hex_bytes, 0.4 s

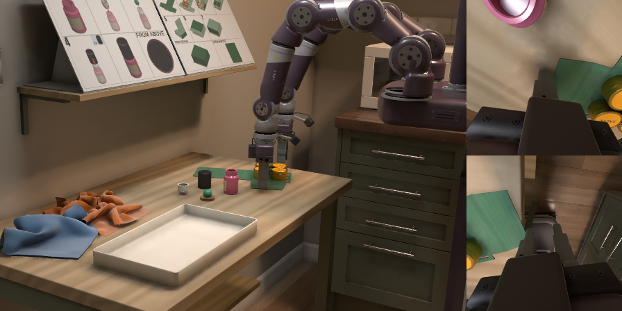R 183 539 2102, 0 100 0, 21 0 98, 30. L 104 539 1789, 0 100 -4, 4 4 100, 0. Base. Camera 560, 1 25 97, 100 -3 0

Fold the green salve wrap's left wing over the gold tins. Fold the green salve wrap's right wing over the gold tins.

7F27A08707FF7F6800AF27F084E85E800800800FFC800800800
